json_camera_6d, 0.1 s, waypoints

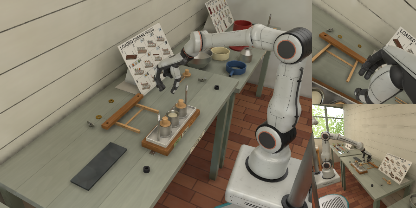R 55 -75 1497, -2 85 53, -86 -29 43, 37, tips 22 37 176, 33 95 178, 9 95 177, -14 57 94, -30 55 85. Camera 1772, 0 -83 -56
{"arm": {"position": [0.055, -0.075, 1.497], "rotation": [-0.517, 0.447, -0.730, -0.856, -0.287, 0.431], "gripper": 0.037, "thumb": [0.022, 0.037, 0.176], "index": [0.033, 0.095, 0.178], "middle": [0.009, 0.095, 0.177], "ring": [-0.014, 0.057, 0.094], "little": [-0.030, 0.055, 0.085]}}

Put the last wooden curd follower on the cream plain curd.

{"arm": {"position": [0.069, -0.118, 1.560], "rotation": [-0.517, 0.467, -0.717, -0.856, -0.290, 0.428], "gripper": 0.037, "thumb": [0.021, 0.037, 0.176], "index": [0.033, 0.095, 0.178], "middle": [0.009, 0.095, 0.177], "ring": [-0.014, 0.057, 0.094], "little": [-0.030, 0.055, 0.085]}}
